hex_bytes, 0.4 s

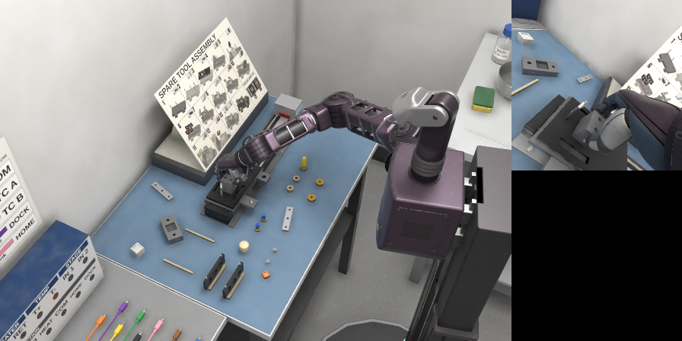R -104 1438 1216, -1 100 0, -87 -1 49, 31, tips 13 18 104, 18 61 105, 4 62 105, -10 57 102, -23 58 91. Base. Camera 2391, -1 75 66, 100 2 0

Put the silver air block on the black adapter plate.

806809854800800800CD5800800800800800800800800800800800800800800800800800800
